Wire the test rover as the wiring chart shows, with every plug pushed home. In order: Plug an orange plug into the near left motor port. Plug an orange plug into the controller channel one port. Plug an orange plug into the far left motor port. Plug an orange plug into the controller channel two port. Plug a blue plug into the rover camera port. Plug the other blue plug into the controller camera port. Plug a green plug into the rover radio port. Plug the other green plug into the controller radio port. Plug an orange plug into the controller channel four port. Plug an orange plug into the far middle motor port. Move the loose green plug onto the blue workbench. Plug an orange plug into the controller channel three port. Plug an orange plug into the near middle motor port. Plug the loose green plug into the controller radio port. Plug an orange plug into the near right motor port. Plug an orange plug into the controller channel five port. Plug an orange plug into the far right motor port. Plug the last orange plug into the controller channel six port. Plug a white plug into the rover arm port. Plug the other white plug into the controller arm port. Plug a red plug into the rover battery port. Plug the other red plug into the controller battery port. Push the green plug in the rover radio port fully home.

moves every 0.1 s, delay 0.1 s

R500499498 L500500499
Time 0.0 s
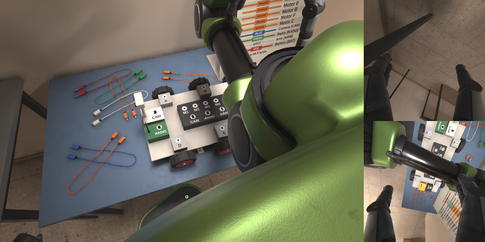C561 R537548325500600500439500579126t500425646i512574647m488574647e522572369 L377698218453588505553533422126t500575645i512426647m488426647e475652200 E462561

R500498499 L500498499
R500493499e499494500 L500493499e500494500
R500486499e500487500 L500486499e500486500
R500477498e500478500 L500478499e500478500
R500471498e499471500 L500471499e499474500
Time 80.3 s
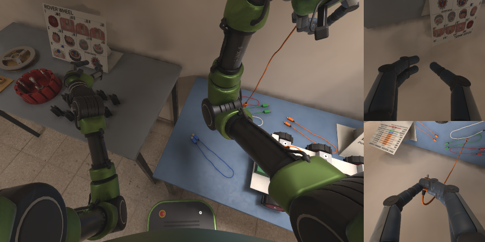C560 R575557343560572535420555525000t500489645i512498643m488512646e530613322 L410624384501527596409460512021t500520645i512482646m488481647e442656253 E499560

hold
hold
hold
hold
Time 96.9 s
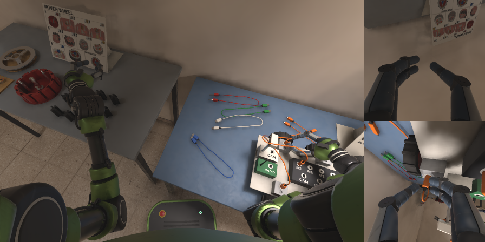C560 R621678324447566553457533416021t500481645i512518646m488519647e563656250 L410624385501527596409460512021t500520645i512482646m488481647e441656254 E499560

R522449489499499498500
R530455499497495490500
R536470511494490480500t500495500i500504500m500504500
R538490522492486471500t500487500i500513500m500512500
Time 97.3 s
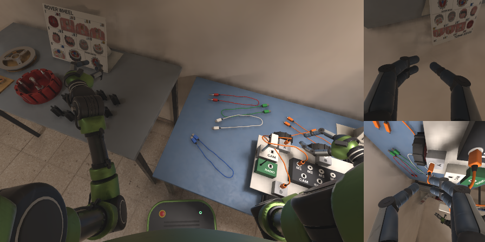C560 R628664321448568552459534415021t500481645i512518646m488519647e571655252 L410624385501527596409460512021t500520645i512482646m488481647e441656254 E499560

R537505526491484466500t500486500i500514500m500514500
R533513527491484465500
R530516526491484464500
R527516524490484464500
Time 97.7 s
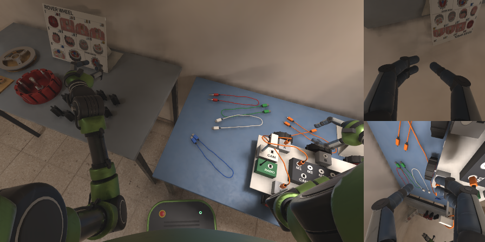C560 R641664329470588536489534407048t500467645i512532646m488532647e583651260 L410624385501527596409460512021t500520645i512482646m488481647e441656254 E499560

R525515522490483464500
R523514521490483464500
R522515521491483464500
R522516521491483464500
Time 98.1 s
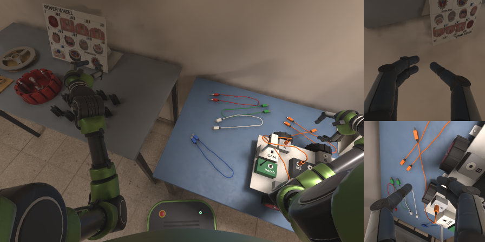C560 R650669336498597524515524404050t500466645i512533646m488533647e584650264 L410624385501527596409460512021t500520645i512482646m488481647e441656254 E499560

R523517522491483464500
R525519524490483464500
R528522526491484464500
R530528528491484464500
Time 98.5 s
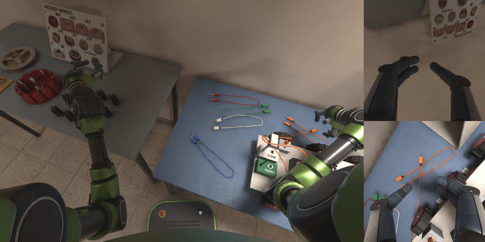C560 R660676344537592516541499409050t500466645i512533646m488533647e581650269 L410624385501527596409460512021t500520645i512482646m488481647e441656254 E499560

R532535529491484466500
R528539524493487473500
R522539518495491481500
R512531510
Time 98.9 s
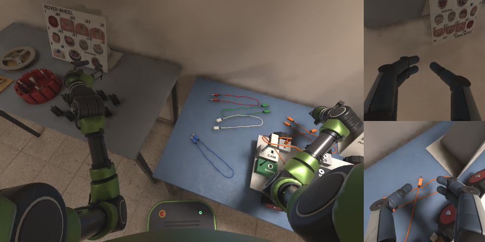C560 R669685352562577515550476417050t500466645i512533646m488533647e581649271 L410624385501527596409460512021t500520645i512482646m488481647e441656254 E499560

R505522504
R501513500
hold
R500502499
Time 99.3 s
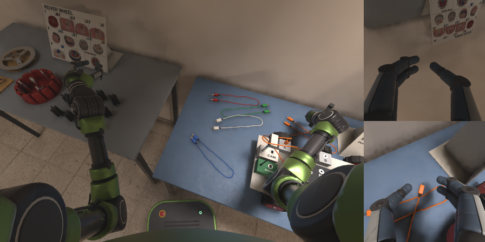C560 R672694355568572516551470420050t500466645i512533646m488533647e581649272 L410624385501527596409460512021t500520645i512482646m488481647e441656254 E499560

hold
hold
hold
hold
R499506498501500500500t500508500i500492500m500491500
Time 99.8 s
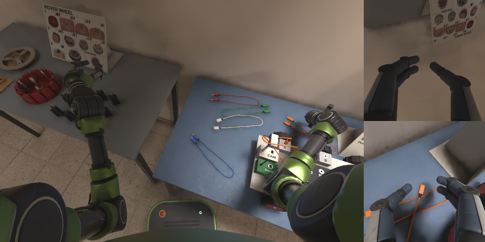C560 R673694355568572516551470420050t500466645i512533646m488533647e581649272 L410624385501527596409460512021t500520645i512482646m488481647e441656254 E499560

R499513497t500512500i500488500m500487500
R499522496501501500500t500512500i500488500m500488500
R500525496501501500500t500504499i500497500m500496499
R500525497t500512496i500491498m500490497
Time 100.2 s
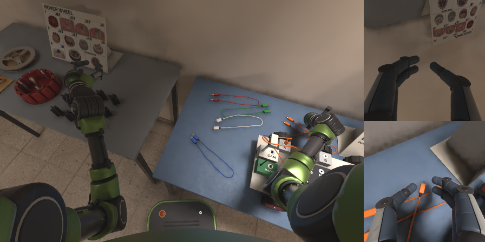C560 R673700354568572517551471419027t500477645i512522646m488521647e581649272 L410624385501527596409460512021t500520645i512482646m488481647e441656254 E499560

R500523498t500503499i500498499m500496499
R499518499t500511497i500491498m500491498
R499513499t500497502i500501501m500502501
R498507499t500503500i500497500m500498500
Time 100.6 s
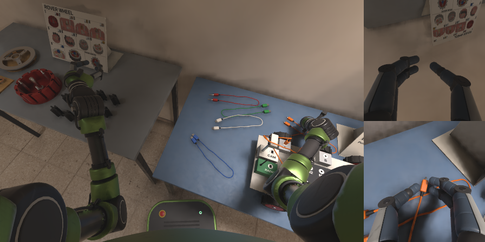C560 R673707354568572517551471419013t500485643i512516645m488515645e582649272 L410624385501527596409460512021t500520645i512482646m488481647e441656254 E499560

R499504499t500494503i500503502m500505502
hold
Ri500503501
Rt500494501
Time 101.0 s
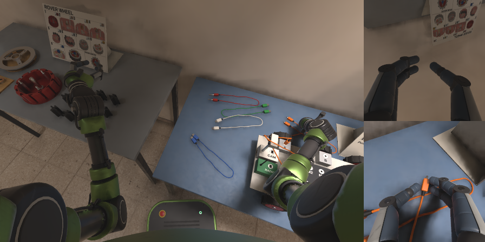C560 R673708354568571517551471419019t500483645i512519647m488519647e582649272 L410624385501527596409460512021t500520645i512482646m488481647e441656254 E499560

R499501499t500502501i500495500m500494500
Rt500503501m500494500
Rm500494500
Rt500504501i500494500m500494500
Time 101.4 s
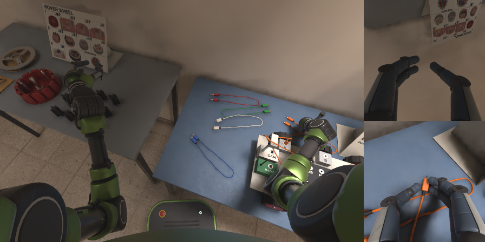C560 R673708354568572517551471419013t500485645i512515647m488515647e582649272 L410624385501527596409460512021t500520645i512482646m488481647e441656254 E499560

Rt500504501i500494500m500494500
Rt500499500i500494500m500498499
Ri500494500
Ri500494500
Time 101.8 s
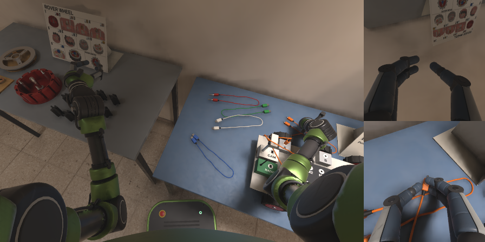C560 R673708354568572517551471419007t500487646i512509647m488513648e582649272 L410624385501527596409460512021t500520645i512482646m488481647e441656254 E499560

Ri500494500
Ri500493499
Rt500501500i500497499
R499501499t500511496i500491495m500492497
R499499499t500521490i500484491m500484493
R499496499t500526485i500479488m500479490
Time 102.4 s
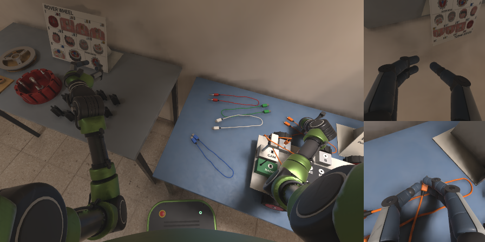C560 R673708354568571517550471419004t500487645i512504646m488512646e582649272 L410624385501527596409460512021t500520645i512482646m488481647e441656254 E499560

R500490499i500485491m500478489
R500482499t500516491i500492495m500482492
R500477499t500510496i500497499m500486495
R500475499t500507498i500499500m500488496
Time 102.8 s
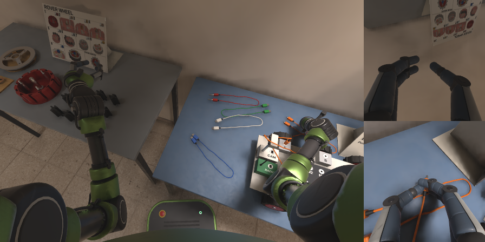C560 R673705354568572517551471419000t500492643i512496642m488514647e581649272 L410624385501527596409460512021t500520645i512482646m488481647e441656254 E499560

R500479499
hold
hold
hold
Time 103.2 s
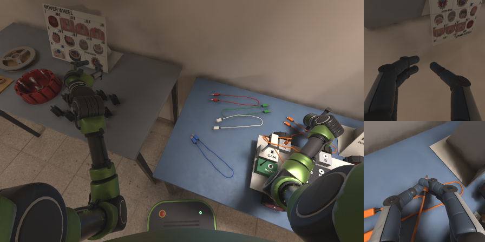C560 R673699354568572517551471419000t500490644i512497643m488514647e581649271 L410624385501527596409460512021t500520645i512482646m488481647e441656254 E499560

hold
R500483500
R500466500
R499445499t500509496i500497499
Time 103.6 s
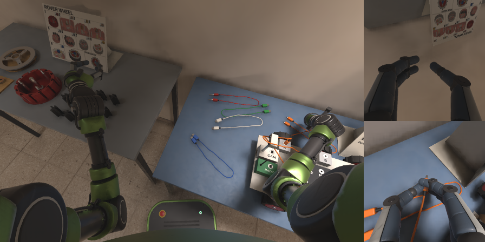C560 R673695354568572517551471419000t500490644i512497643m488514647e581649271 L410624385501527596409460512021t500520645i512482646m488481647e441656254 E499560

R498433498
R497424496
R497419494t500512494i500495497m500486494
R495417491501502503500t500514493i500493497m500484494
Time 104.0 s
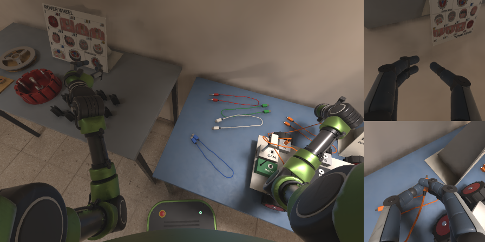C560 R672676354568572517551471419000t500491644i512497644m488514647e582649272 L410624385501527596409460512021t500520645i512482646m488481647e441656254 E499560

R493417486501503506500t500517491i500491495m500482492
R488421478503507512500t500518490i500490494m500480491
R484431470504510518500t500520489i500488493m500477490
R479453462505514525500t500521488i500488493m500476489
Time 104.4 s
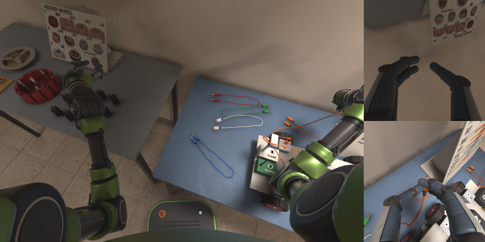C560 R670650349563576516549477416000t500492643i512496643m488514647e586646275 L410624385501527596409460512021t500520645i512482646m488481647e441656254 E499560

R476477457506516531500
R475499457506518534500
R476510459507519536500
R478515462507519536500
